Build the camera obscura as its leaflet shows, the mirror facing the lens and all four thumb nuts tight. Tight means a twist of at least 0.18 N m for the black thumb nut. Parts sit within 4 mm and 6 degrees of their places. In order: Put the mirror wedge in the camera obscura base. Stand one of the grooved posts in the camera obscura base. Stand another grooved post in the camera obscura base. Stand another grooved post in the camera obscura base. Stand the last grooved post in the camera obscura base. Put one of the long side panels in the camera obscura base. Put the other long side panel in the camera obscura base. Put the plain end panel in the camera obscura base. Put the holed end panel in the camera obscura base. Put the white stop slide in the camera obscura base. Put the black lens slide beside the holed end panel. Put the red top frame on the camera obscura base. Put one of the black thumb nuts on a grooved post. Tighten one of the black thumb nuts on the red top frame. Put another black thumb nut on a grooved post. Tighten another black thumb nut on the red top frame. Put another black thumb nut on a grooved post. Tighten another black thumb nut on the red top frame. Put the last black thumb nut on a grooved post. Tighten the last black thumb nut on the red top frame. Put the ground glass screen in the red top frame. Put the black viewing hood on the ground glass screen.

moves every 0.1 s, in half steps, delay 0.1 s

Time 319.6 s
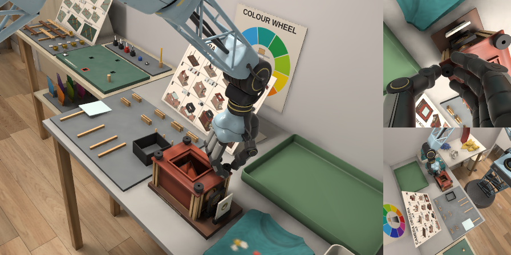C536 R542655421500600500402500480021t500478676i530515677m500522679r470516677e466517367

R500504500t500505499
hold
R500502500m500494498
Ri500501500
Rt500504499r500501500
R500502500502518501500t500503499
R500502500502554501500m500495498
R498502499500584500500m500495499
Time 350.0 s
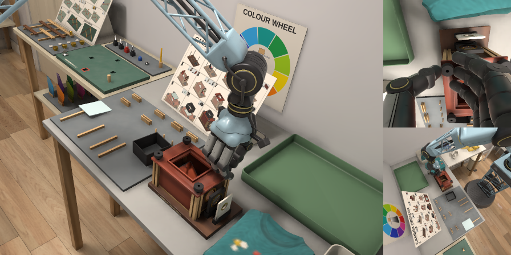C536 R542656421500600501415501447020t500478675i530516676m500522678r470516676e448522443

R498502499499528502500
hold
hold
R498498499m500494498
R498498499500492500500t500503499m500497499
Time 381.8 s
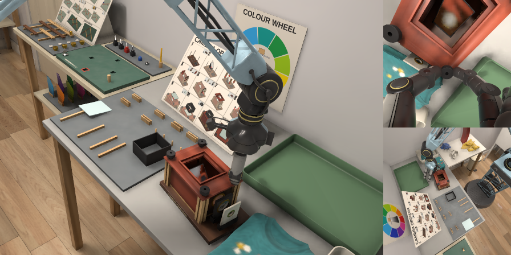C536 R548657416500600500531500595017t500479675i530618662m500519677r470618662e463513392

R502498501500510500500i500492506r500492506
R503498499500522500500i500492505r500492505
R503498499500528500500i500492505r500492505
R502498501500530500500i500492505r500492505
R502500501500532500500i500492505r500492505
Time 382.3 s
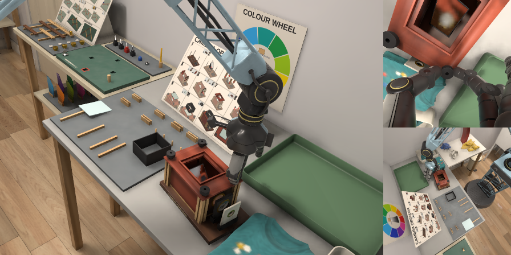C536 R548657416500600500546500589018t500478675i530606670m500520677r470606670e462513395

R502500501500532500500i500492504r500492504
R499498502500532500500
R499498502498532499500
R500500500500492500500i500497501r500497501
hold
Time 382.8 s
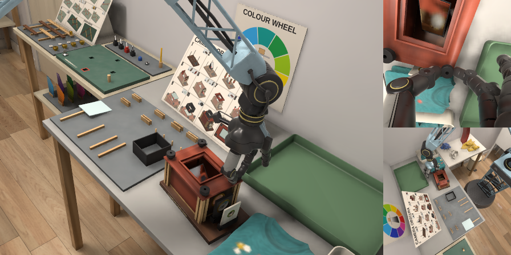C536 R548657415500600500567500574018t500478675i530597675m500520677r470597675e462513398

hold
hold
hold
Rt500519492m500472487
Rt500505499m500493498
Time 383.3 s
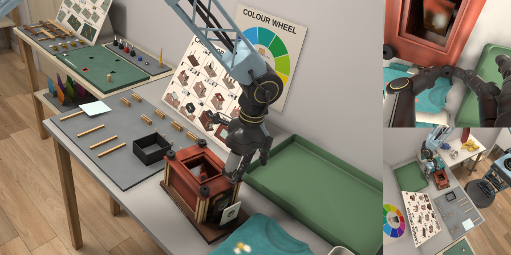C536 R548657415500600501560499580019t500478675i530595676m500520677r470595676e462513396

Rt500499500m500500501
Rm500501500
Rt500500499
Rt500500499m500500499
Rt500497499m500503499
Rt500496500m500504500
Rt500496500
Rt500498500i500510495r500510495
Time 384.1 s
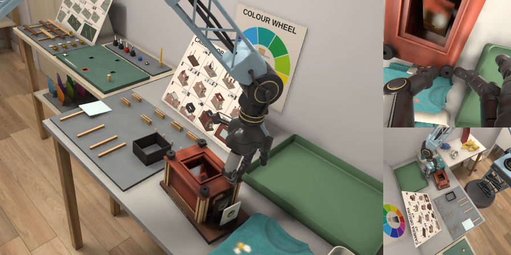C536 R548657416500600501560499580028t500473675i530595676m500525677r470595676e462514396

Ri500519489r500517491
Ri500520488r500517490
R500492500500502500500i500518488r500516489
R498474499500506500500i500512491r500513490
R493458501500514500500i500508494m500501500r500510493
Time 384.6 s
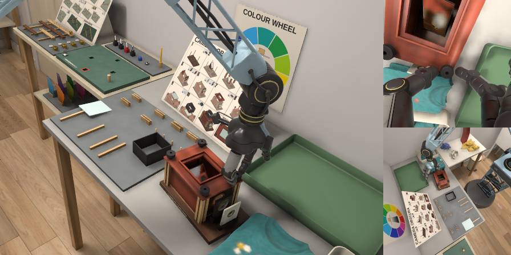C536 R548657415500600501560499580030t500472675i530616664m500526678r470613666e462513396

R476458510500536500500i500504496r500507495
R462464517500556500500i500502498
R454476517499564502500r500501499
R454484517499564502500i500505496
R456492516499564502500i500505496
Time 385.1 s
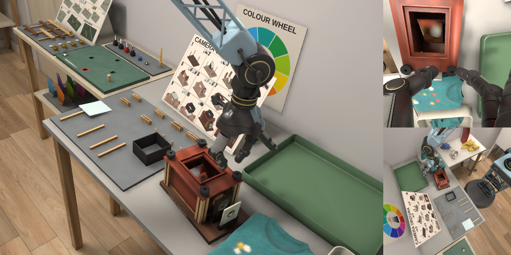C536 R540647418500600501589499546031t500472675i530620661m500526678r470624658e451504403

R458492517500564500500r500502498
R458494517500562500500i500502498
R461496516499562502500
R459498515499564502500r500503497
R459498515499564502500
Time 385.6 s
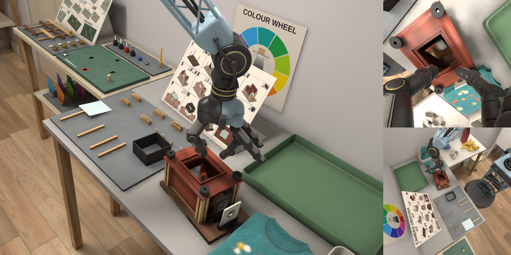C536 R530646422500600500600500493031t500472675i530624657m500527678r470623659e444500411

R457498514500562500500
R459502515500562500500
R461502516499564502500
R459502515499564502500
R458504517500562500500
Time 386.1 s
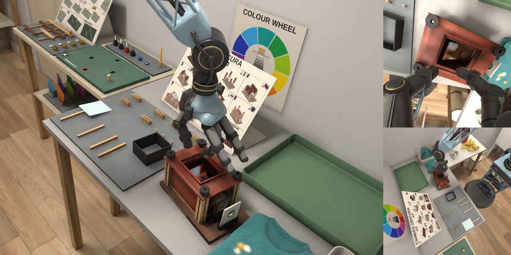C536 R519646426500600500578500437031t500472675i530625657m500527678r470622659e435497419

R455508518500562500500
R453510519499564502500
R453514519499558502500
R461522516500542500500
R474524511500526500500
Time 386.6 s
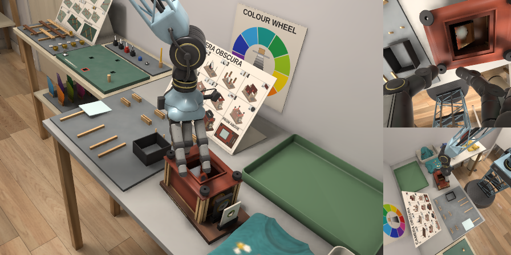C536 R505649432500600500526500403031t500472675i530625657m500527678r470622659e425496429

R490516504
hold
hold
hold
R497512501
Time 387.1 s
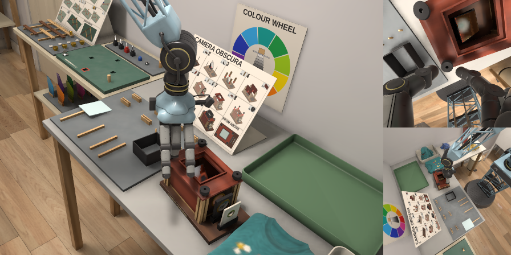C536 R503651432500600500518500402031t500472675i530625657m500527678r470622659e425496431

R497522501
R500528500
R500524500
R498514499
R500504500
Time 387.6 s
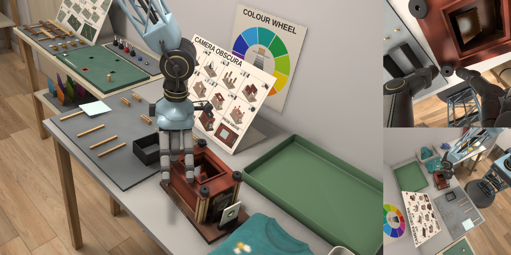C536 R503657432500600500518500402031t500472675i530625657m500527678r470622659e428499432

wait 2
Rm500499500r500502498
Rt500503500m500496500
hold
Rt500503500m500496500r500503497
Rt500503500m500496500
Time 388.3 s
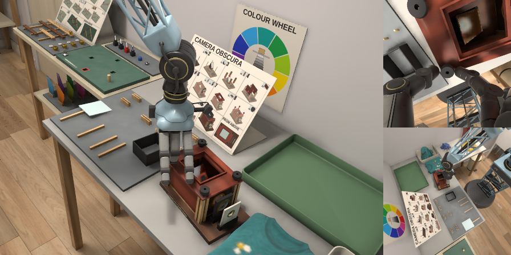C536 R503657432500600500518500402026t500474675i530625657m500523678r470621660e429499432

Rt500503501m500495500
Rt500503501m500501500
Rt500504499i500499501m500491497r500503497
Rt500514494i500494505m500475489r500500499
Rt500524489i500493506m500461480r500497503
Rt500526487i500493506m500458477r500494505
R500498500500502500500t500527487i500492506r500494505
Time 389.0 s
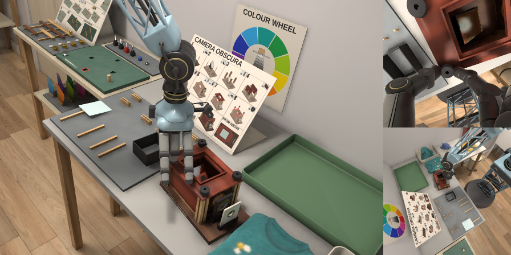C536 R503657432500600500518500402019t500478675i530619662m500520677r470617664e429499432

R500498500500514500500i500492506r500493505
R500498500500526500500t500526488i500492506
R500498500500530500500i500492505r500496503
R500498500500530500500i500492505r500496503
R500498500500530500500
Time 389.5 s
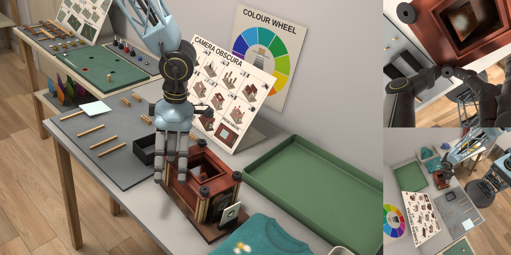C536 R503657432500600500500500400018t500478675i530607670m500520677r470609669e428500434

R500500500500532500500i500494503r500499500
R500500500500532500500
R499498502500530500500
R499498502500524500500i500496502r500496502
R500500500500516500500i500496502r500493504
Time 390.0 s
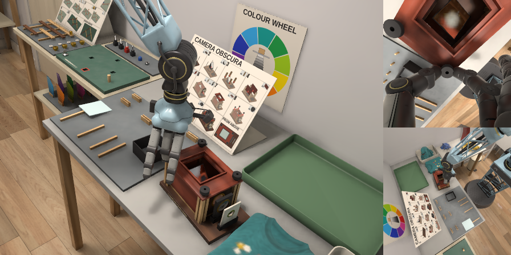C536 R503657432500600500473500404018t500478675i530600674m500520677r470607670e426501438

R500500500500512500500
R500498500500512500500i500497501m500459478r500495503
R500500500500512500500
R500500500500512500500
R500500500500512500500
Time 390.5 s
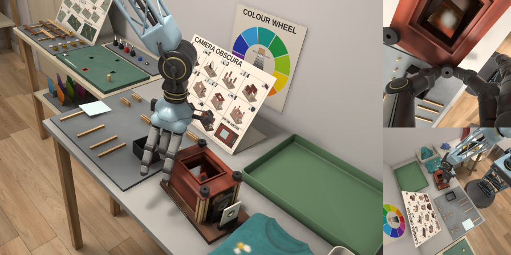C536 R503657432500600500462500408018t500478675i530595676m500520677r470599675e425502440

R500500500500512500500
R500500500500512500500
R500500500500500500500
hold
hold
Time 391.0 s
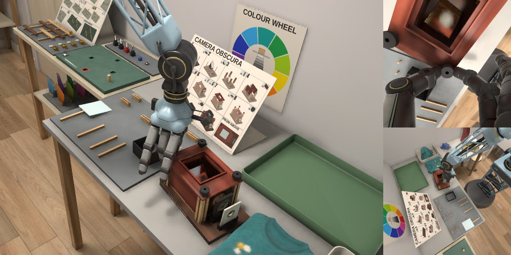C536 R503657432500600499459499409018t500478675i530595676m500520677r470599675e425503441

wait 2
Rt500523490m500465483
Rt500510496m500484494
Rt500499500m500499500
Rm500501500
Rt500499500
hold
R500500500500500500500t500498500m500501500
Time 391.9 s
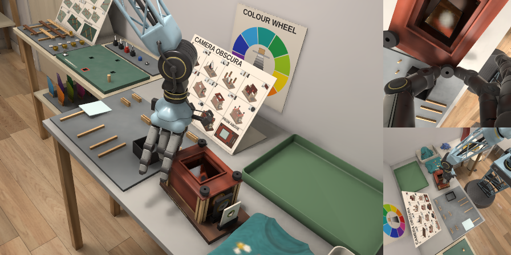C536 R503657432500600500458500409024t500476675i530595676m500522678r470599675e425503441

Rt500497500m500502500
Rt500497500
hold
Ri500513493m500502500r500512493
Ri500517491m500502500r500515491
R500496500t500499500i500517490m500502500r500514491
R500486500i500516489r500510492
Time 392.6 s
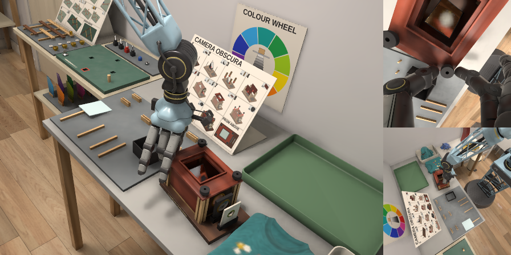C536 R503657433500600500458500409029t500473675i530605671m500525678r470608670e425503441

R500474500i500513490r500508493
R500476500i500510492r500510492
hold
Rr500505496
hold
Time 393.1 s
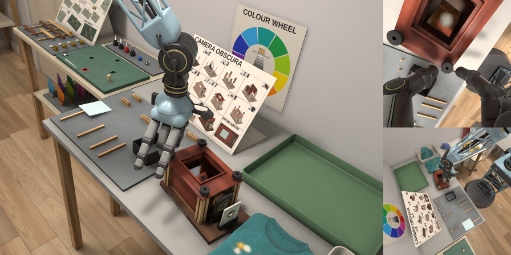C536 R503653432500600500458500409031t500472675i530623658m500526678r470624658e423500440

Rt500499501i500501499
Rt500493503i500498502m500507502r500497503
Rt500474507i500488510m500522505r500488510
Rt500456505i500476516m500547504r500481514
Rt500445498i500471517m500552499r500475516
Rt500458495i500477512r500480511
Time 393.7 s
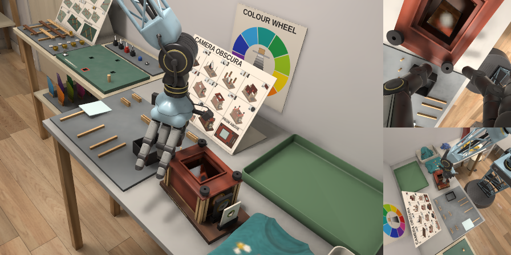C536 R503653433500600500458500409093t500443682i530608670m500558684r470611668e423501440

Rm500523495r500484508
Rt500487496r500491504
Rt500493497r500495502
R499500502t500498498i500498500m500500499r500497500
R491492511500492500500t500503499i500495500m500496500r500495500
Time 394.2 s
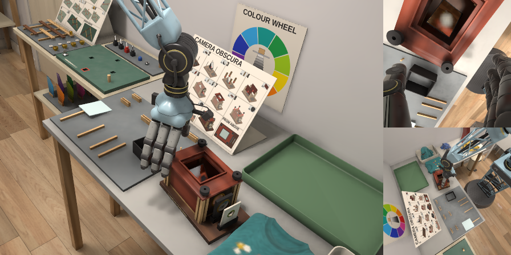C536 R503653433500600500458500409152t500408676i530591678m500590679r470591678e423501440

R479482528503480499500t500507500i500493500m500493500r500492500
R461478551503464499500t500509500i500491500m500491500r500490500
R443480572504450500500t500510500i500490500m500490500r500490500
R436486584504440500500t500509499i500489499m500490499r500490499
R438490584506438501500t500507499i500490499m500490499r500490499
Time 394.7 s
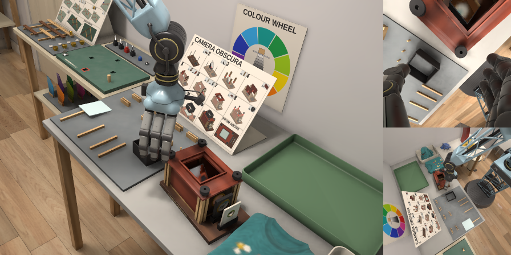C536 R493649445500600502489502401135t500420676i530577679m500577679r470577679e414494437

R440494581506436501500t500506500i500490500m500490500r500490500
R442500575506436501500t500506500i500490500m500490500r500490500
R443500573507436503500t500507500i500489500m500489500r500489500
R446502571507436505500t500508500i500488500m500489500r500488500
R446502571507436505500t500509500i500488500m500489500r500488500
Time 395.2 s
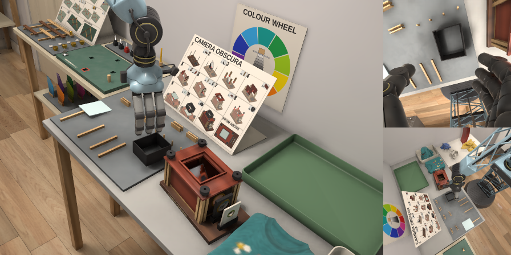C536 R477648467497600507548507412109t500429676i530561678m500561678r470561678e409491434

R445504574505436504500t500509500i500489500m500489500r500488500
R445506572504436506500t500510500i500495500m500489500r500495500
R448510571504436506500t500510500i500495500m500495500r500495500
R449510569504436506500t500510500i500495500m500496500r500496500
R450510572503436508500t500510500
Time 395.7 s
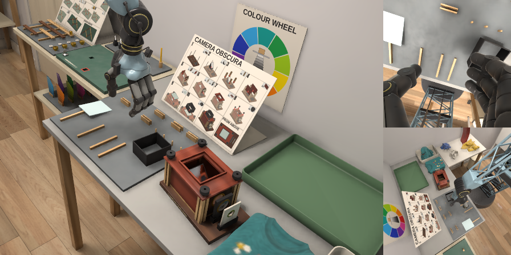C536 R462650486489599505589513456083t500442676i530549678m500548678r470549678e410493438

R449514574503436508500t500499500i500499500m500499500r500499500
R449520574501438507500t500508499i500494499m500493499r500493499
R446522575501438507500t500502500i500499500m500499500r500499500
R444524576499436506500t500505500
R445532579499436506500t500503500
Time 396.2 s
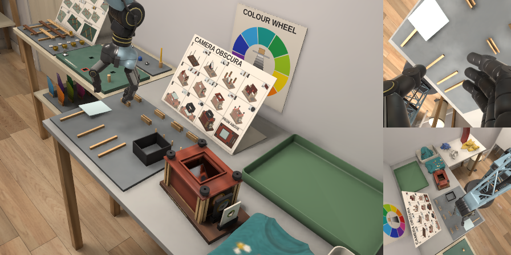C536 R448654504482598498598518509071t500449676i530543678m500543678r470543677e412499446

R444540580499436506500
R445554579498440506500i500501500
R448568571498444504500
R462568549499462502500
R482556523
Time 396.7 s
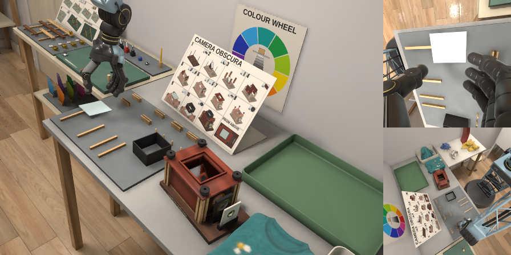C536 R433667524482597484575524561071t500452676i530545678m500545678r470545678e413515464

R496530505502498501500
R498510499
R500500500
hold
hold
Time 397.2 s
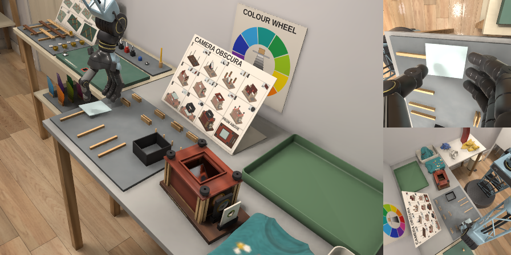C536 R431675527482597483571525566070t500452676i530545678m500545678r470545678e413521469

hold
R500516500
R503532499
R503538499
R499530497
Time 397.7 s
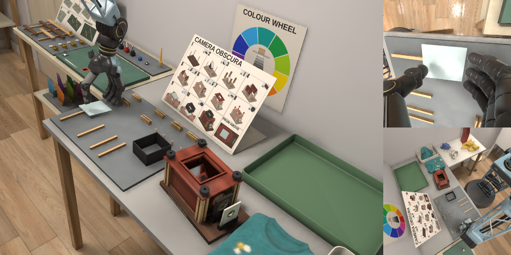C536 R431680527482597483571525566070t500452676i530545678m500545678r470545678e415524471

R493514495
R487504490
R481504488
R480504485
R482504486m500497500
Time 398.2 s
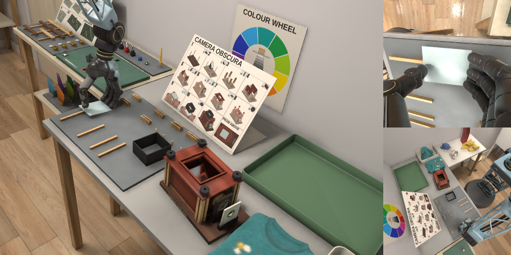C536 R428681525483597484571523566072t500452676i530546678m500547678r470546678e413523470

R480504485m500497500
R478504486
R476504485
R478504484i500498500r500498500
R480504485497500501500m500497501
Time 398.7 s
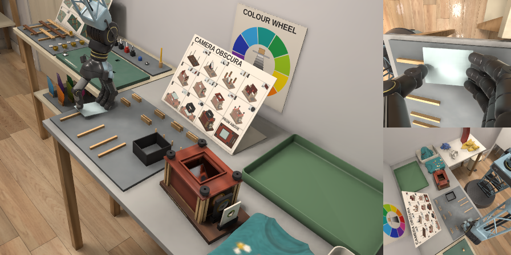C536 R424681522483597484571523566072t500452676i530547678m500547678r470547678e411520469

R484504487
R488502488r500497501
R492502492498500504500m500497500
R499504497m500497500
R506504502i500498501r500498500
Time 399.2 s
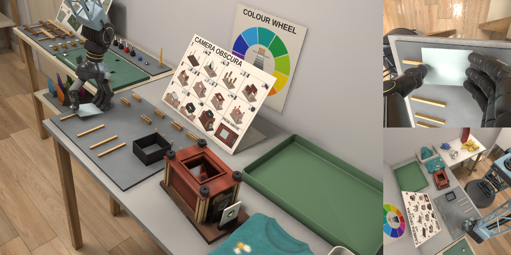C536 R422681520483597484571523566071t500452676i530546678m500546678r470546679e410519469

R508500506i500499500
R509490504i500501500
R504480502m500501500r500501500
R500482500i500501500m500502500r500502500
hold
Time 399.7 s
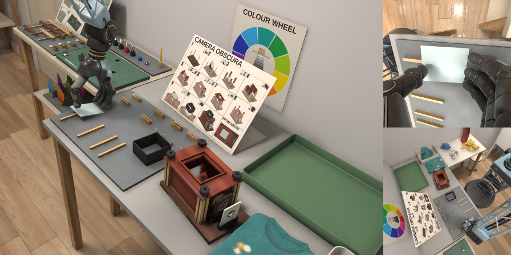C536 R423678521482597484571524566069t500452676i530545678m500544678r470544678e411519468

hold
Rm500501500
hold
R500504500
R502510501
R501516503
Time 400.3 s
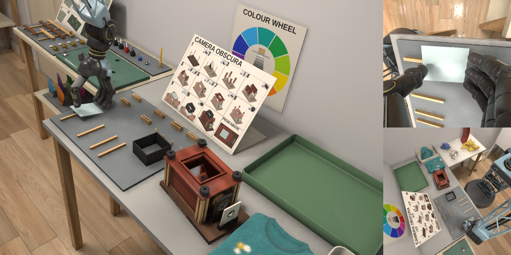C536 R423679521482597483571524566070t500452676i530545678m500545678r470545678e411519468

R499516502
R498512499
R493506495
R491504492m500501500r500501500
R488504488
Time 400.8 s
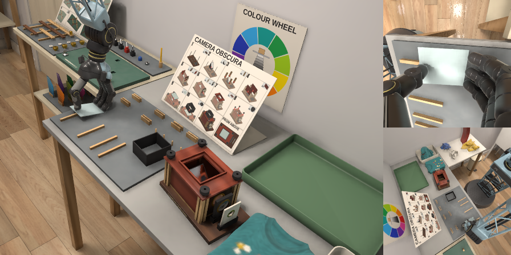C536 R423682521483597484571523566071t500452676i530546678m500546678r470546678e411520469

R486504487
R488506488
R489506491r500497500
Rm500498500
R493502495i500498500
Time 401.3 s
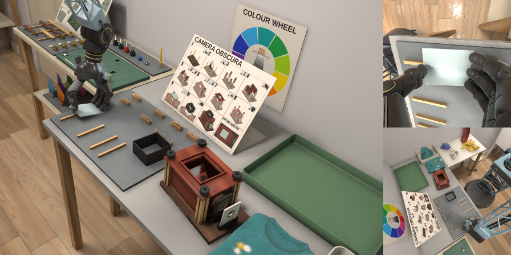C536 R421681520484597485571522566072t500452676i530547678m500547678r470548678e410519469

R497496497i500497500m500497500r500496500
R500486500
R504476502m500499500
R504478502i500500499
R502488501i500501500r500501500
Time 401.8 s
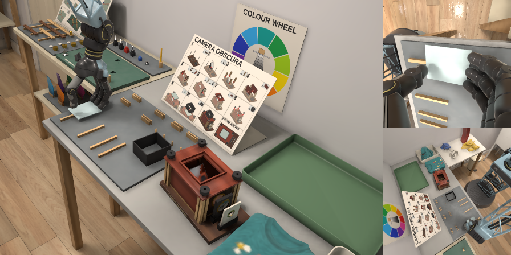C536 R421678520482597484571524566070t500452676i530545678m500545678r470544678e410517467

Ri500501500
hold
hold
R501500498501516498500t500497500i500503500m500504500r500504500
R499498497504536495500t500493500i500507500m500507500r500508500
R496496494506552492500t500490500i500510500m500510500r500510500
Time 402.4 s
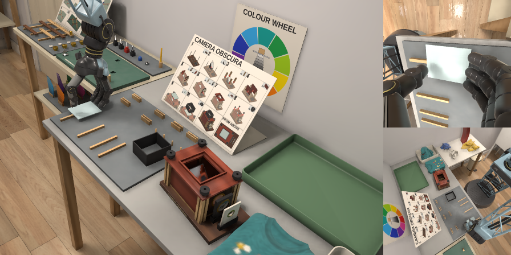C536 R421677520482597484574524563071t500452676i530546678m500546678r470546678e409516467

R496494494504562491500t500489500i500511500m500510500r500510500
R495496496504566491500i500507500r500507500
R495496496503566488500m500504500
R495496496501566487500t500498500
R494496498500566489500
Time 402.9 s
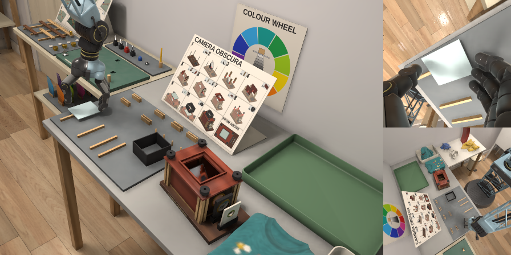C536 R420676519487599499599513507095t500440676i530558678m500558678r470558678e399509465

R495498496498566488500
R495500496497566488500
R496502498496566490500
R498506499496564490500
R498506499495554491500
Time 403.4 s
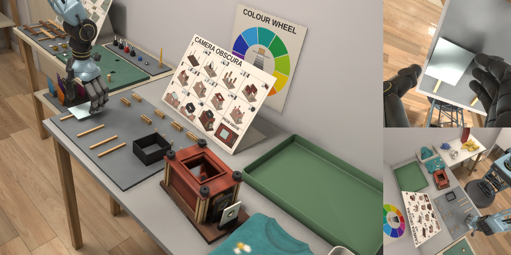C536 R419676518497600502584504446095t500439676i530558678m500558678r470558678e382509469

R496504500494542493500
R500502500497524497500
hold
hold
hold
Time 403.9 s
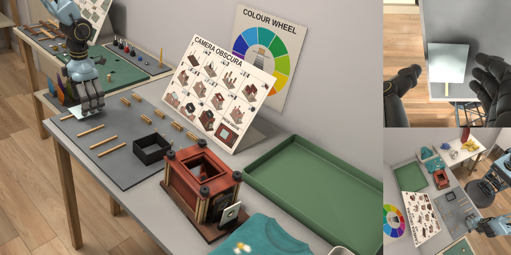C536 R419677518500600499567499426095t500439676i530558678m500558678r470558678e376511471

R498518499
R499532497
R499536497498500499500
R498530499
R497518501
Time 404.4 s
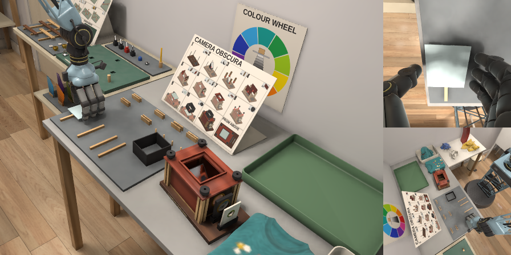C536 R419683518501600498568498426095t500439676i530558678m500558678r470558678e377516475

hold
hold
hold
Rt500504500i500496500m500496500r500496500
Rt500508500i500493500m500493500r500493500
Rt500511500i500489500m500490500r500490500
